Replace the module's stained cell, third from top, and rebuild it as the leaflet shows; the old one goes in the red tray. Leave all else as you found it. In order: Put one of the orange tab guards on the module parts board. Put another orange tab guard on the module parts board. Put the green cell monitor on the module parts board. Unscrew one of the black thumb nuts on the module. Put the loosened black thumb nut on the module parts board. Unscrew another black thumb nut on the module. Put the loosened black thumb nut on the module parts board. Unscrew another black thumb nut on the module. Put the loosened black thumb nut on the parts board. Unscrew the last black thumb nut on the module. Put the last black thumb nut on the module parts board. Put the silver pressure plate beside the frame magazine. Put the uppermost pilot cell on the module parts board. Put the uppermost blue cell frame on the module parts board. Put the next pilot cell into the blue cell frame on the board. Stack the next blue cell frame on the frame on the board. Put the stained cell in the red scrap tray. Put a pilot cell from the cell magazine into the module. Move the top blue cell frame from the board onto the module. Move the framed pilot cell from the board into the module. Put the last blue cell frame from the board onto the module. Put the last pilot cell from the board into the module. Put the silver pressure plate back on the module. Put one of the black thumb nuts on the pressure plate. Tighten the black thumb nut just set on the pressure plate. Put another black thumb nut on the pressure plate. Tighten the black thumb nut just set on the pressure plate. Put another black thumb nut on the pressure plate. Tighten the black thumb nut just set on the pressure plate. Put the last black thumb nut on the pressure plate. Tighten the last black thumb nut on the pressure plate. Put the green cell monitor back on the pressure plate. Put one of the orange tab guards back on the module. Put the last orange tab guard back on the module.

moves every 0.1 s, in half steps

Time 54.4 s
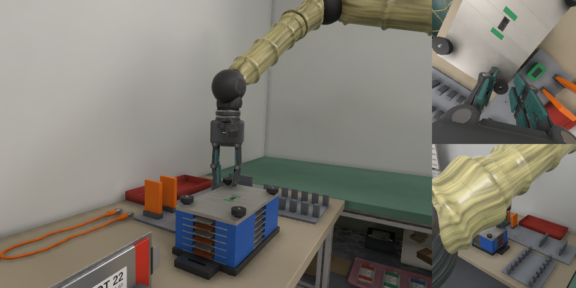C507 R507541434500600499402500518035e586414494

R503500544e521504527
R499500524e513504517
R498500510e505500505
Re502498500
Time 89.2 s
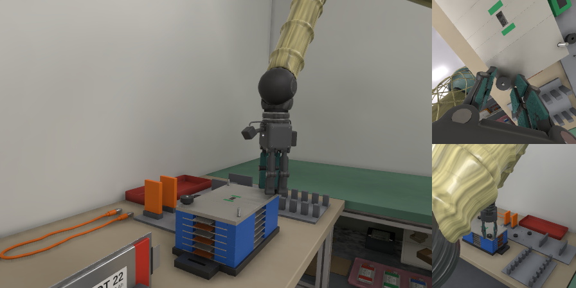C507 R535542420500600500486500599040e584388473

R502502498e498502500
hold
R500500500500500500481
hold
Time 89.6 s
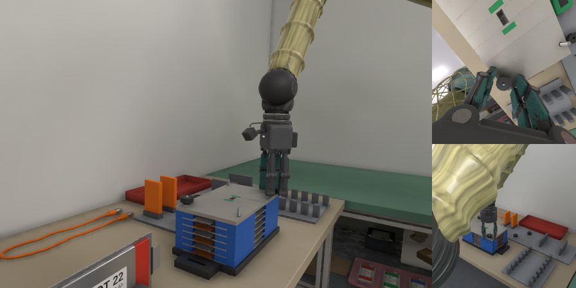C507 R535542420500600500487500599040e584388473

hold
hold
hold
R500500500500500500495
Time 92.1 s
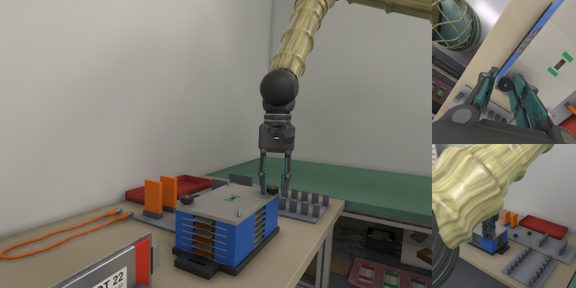C507 R536542420500600500402500518034e587398487

R495498462e482504478
R487498465
R482498486
R488500518
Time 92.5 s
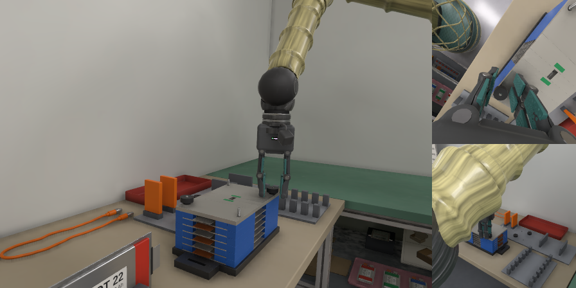C507 R534542414500600501402500518034e584399483

R500502541
R506500552
R506500552500500500500e529502539
R512500533e521502529
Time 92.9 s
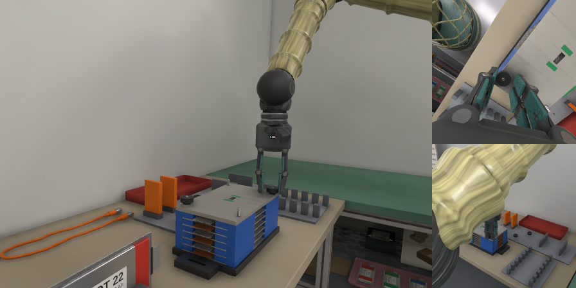C507 R535542424500600500402500518035e589400490

R518500510e510494510
R514500482e495492487
R500498459e481496472
R495498446e473500464
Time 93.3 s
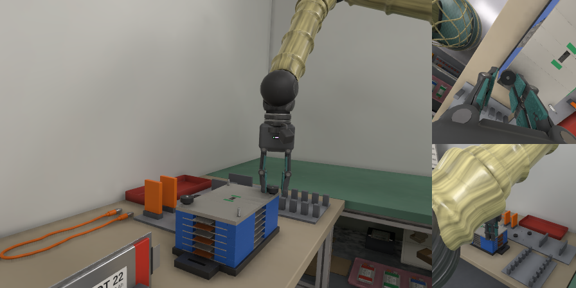C507 R536542422500600500402500519035e588399488

R493498445e473500464
R487498465e480504476
R482498486e491508494
R489498516e505506513
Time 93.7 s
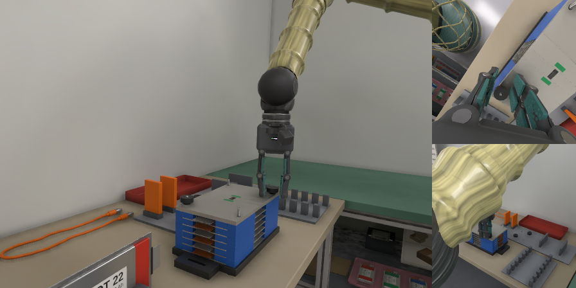C507 R533542415500600500402500518034e584400483

R500500539e519502528
R506500552e527500536
R505500554e528498534
R513500535e521496525
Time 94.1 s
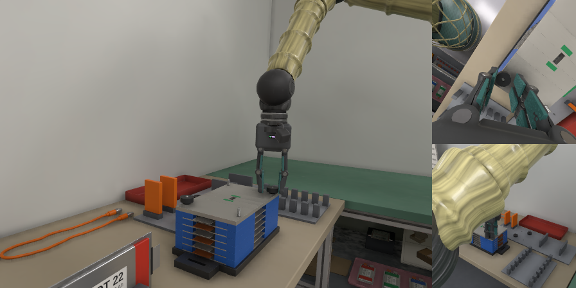C507 R534542422500600500402500518035e589400490

R518498510
R514500480
R500498459
R495498446
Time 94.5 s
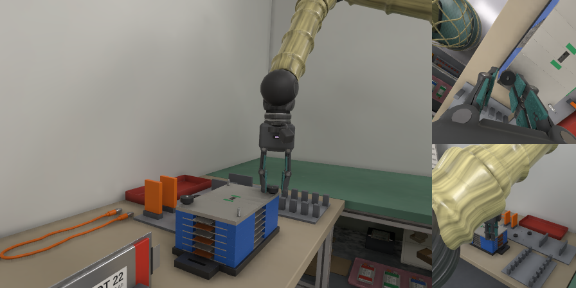C507 R536542422500600500402500519035e588398488

R493498445e474504466
R487498465e482510480
R482498488e491510494
R488498518e505506513
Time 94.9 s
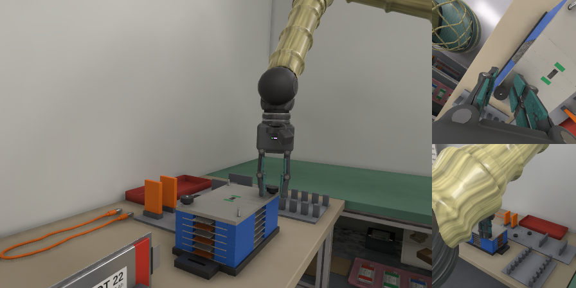C507 R534542415500600501402500518034e584399483

R500500539e519504528
R506500550e527500536
R506500552e527500536
R513500535
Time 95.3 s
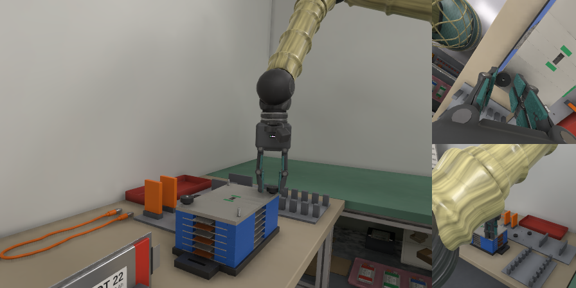C507 R535542424501600500402501518035e589400490

R518500512
R514500482
R500498459
R495498446e473500464
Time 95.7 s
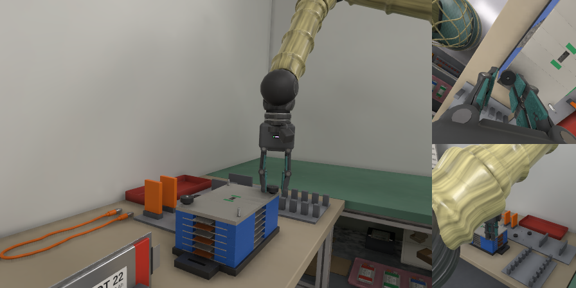C507 R536542423500600500402500519035e588398488

R493498445e474504466
R487498465e482508480
R482498488
R488500518
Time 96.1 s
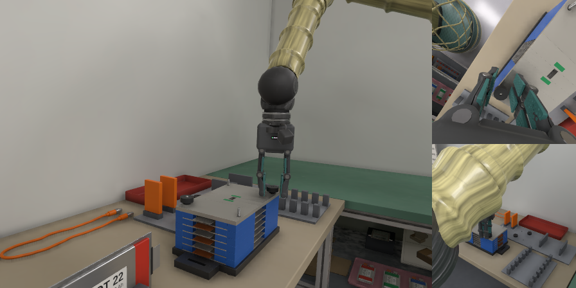C507 R533541415500600501402500518034e584399483

R500500539
R506500550
R506500552e527502536
R514500533e521500527
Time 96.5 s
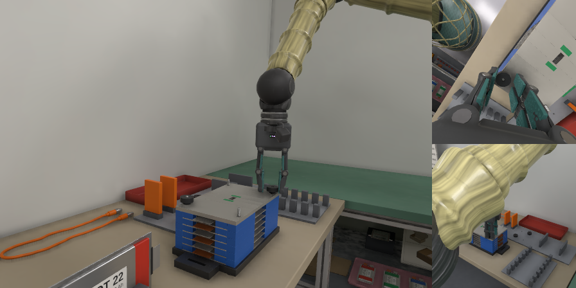C507 R535541424501600500402501518035e589400490

R518500512e512494511
R512500482e494492489
R500498459e479496471
R495498446e473500464
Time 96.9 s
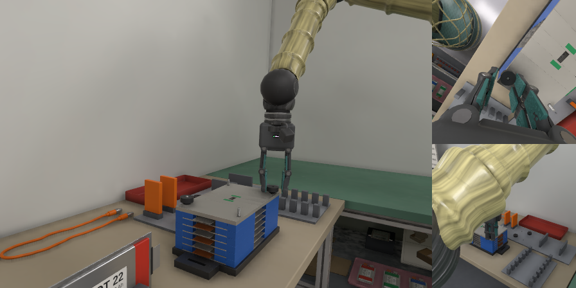C507 R537542423500600500402500519035e589399489

R495498444e473502464
R487498465
R482498488
R488500518
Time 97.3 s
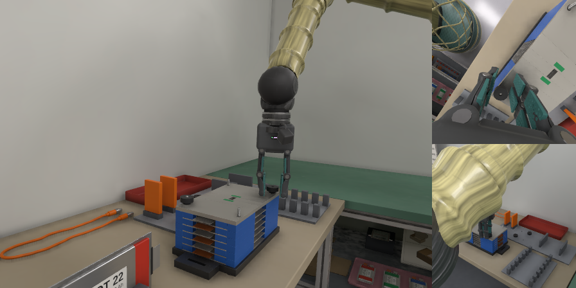C507 R533541415500600501402500518034e584399483

R500500539
R506500550e525504536
R506498552e529502539
R513498535
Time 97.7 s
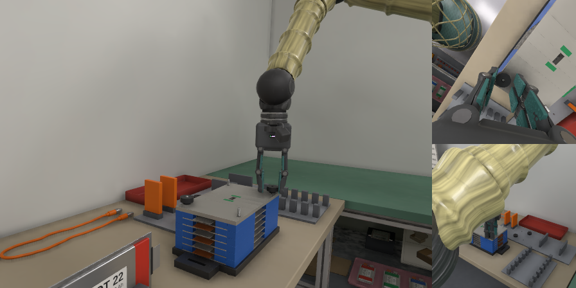C507 R535541424501600500402501518035e589400490

R518498512
R514500480
R500498459
R494498448e474502466
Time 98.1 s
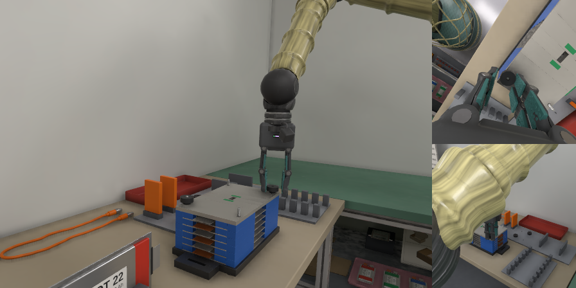C507 R536541422500600500402500519035e589398488

R493498445e474506468
R487500465
R482500488
R486500518
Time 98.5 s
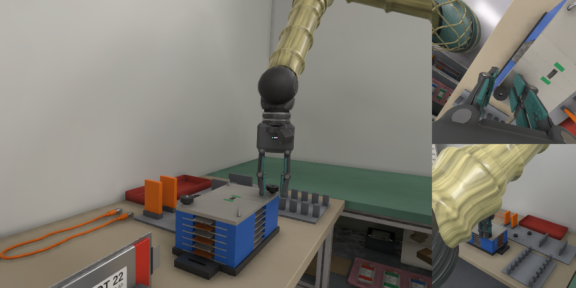C507 R534541415500600501402500518034e585399483

R500500539
R506498550e527500538
R506500552e529502539
R503500535e520500524
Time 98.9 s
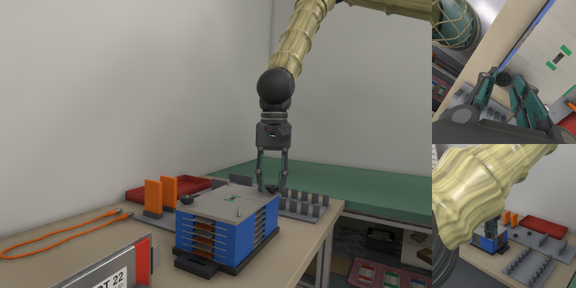C507 R535541423500600500402500518035e589400490

R499500514
hold
hold
hold
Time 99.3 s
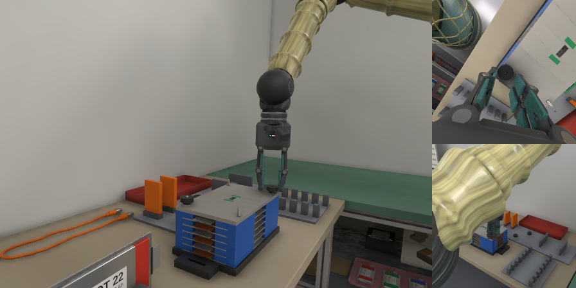C507 R535541426501600500402501518035e590400492

R509498498
R518498491
R511498474
R499498457e479500473
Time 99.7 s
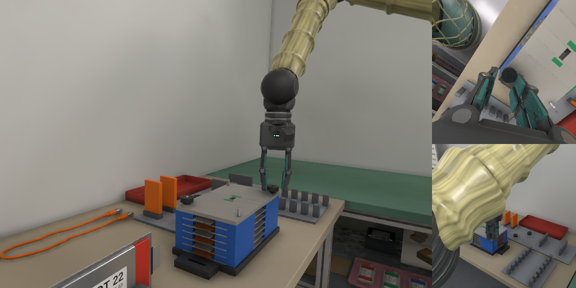C507 R537541424500600500402500518035e590398490

R495500446e474504468
R492500449e474504468
R488500469e482506480
R482500496e493508496
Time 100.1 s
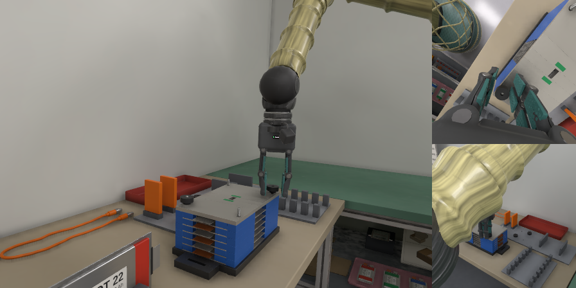C507 R534541415500600501402500518034e585399484

R489500522e509506516
R500500539e521500529
R509498528e516498520
R511500508e507496507
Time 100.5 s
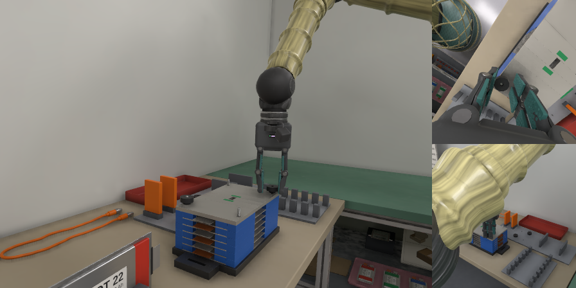C507 R534541420500600500402500518034e587399488

Re502498500
hold
hold
R502498500500500500487
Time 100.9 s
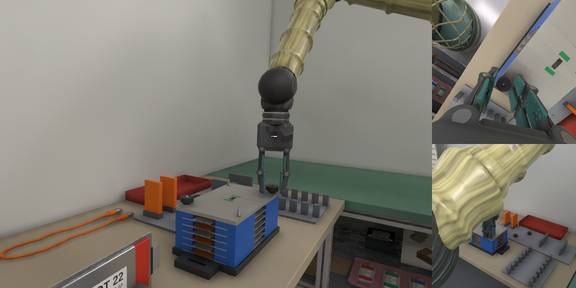C507 R535541420500600500402500518034e588399488

hold
hold
hold
R500500500500492500500
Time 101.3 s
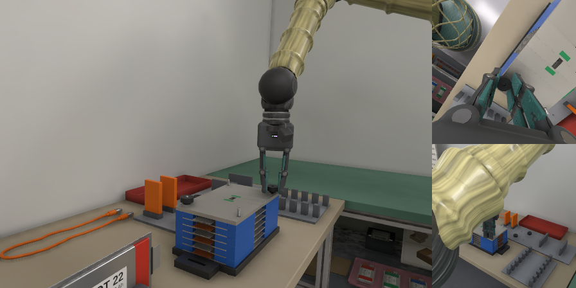C507 R535541420500600500402500518024e588399488

R500500500500456500495
R500500500500418500500e506520522
R500500498500400500500
R500500498498400500500e506524522
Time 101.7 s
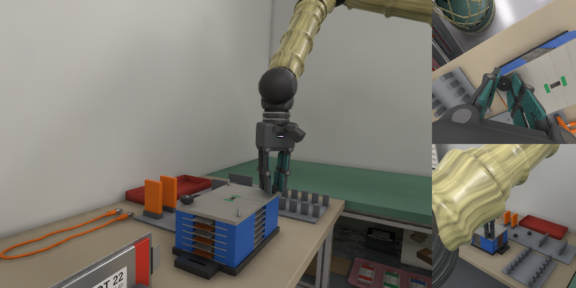C507 R535541420500600501406500467024e588402491

R500498500500432500500
R500494498500472500500
hold
hold
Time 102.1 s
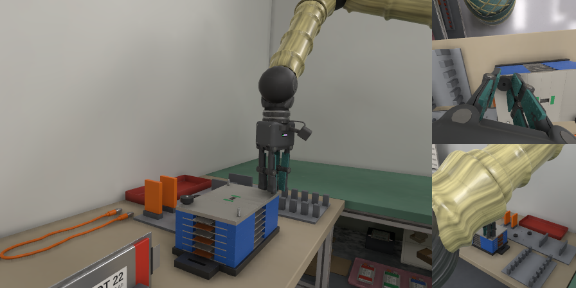C507 R535540420500600501420500439024e589404492

R500500500
hold
hold
R500490498
R500480500
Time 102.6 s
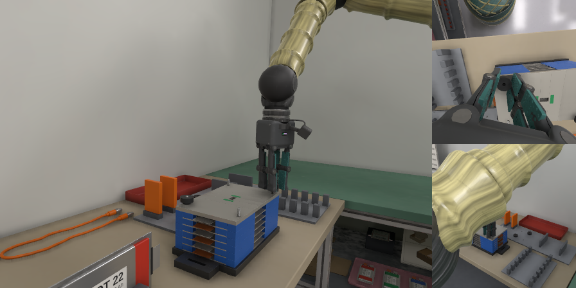C507 R535539420500600501420500440024e589403492

R498468502500502500500e514484509
R494460507500506500500e520484514
R487468516500514500500
R478484526500522500500
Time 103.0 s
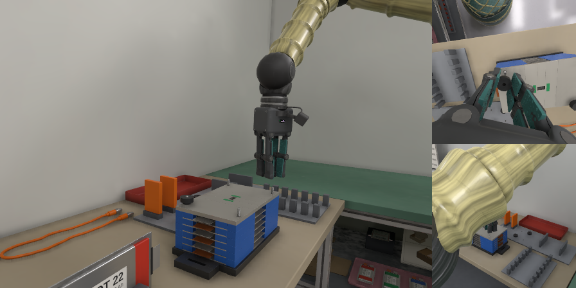C507 R533532423500600500416500446024e593400495

R467494540500532500500
R454498556500544500500
R445498570500556500500e509510516
R439498579502564500500e507512516
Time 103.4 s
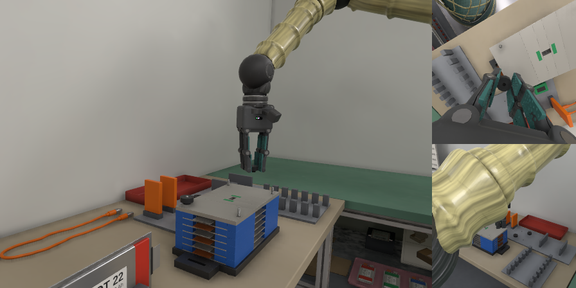C507 R524532434500600500404500473024e595401497

R437500581502564500500e502512509
R437502577502562500500e497512504
R445512568502556502500
R453524558502546502500
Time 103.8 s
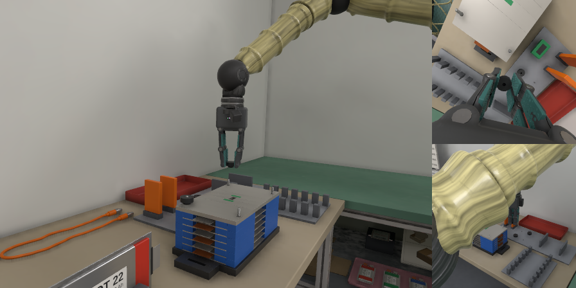C507 R510533452500600500403500524024e595404499

R462546547502538502500
R470564539502530500500
R476576530502524500500e473550492
R481576525502520502500e475554495
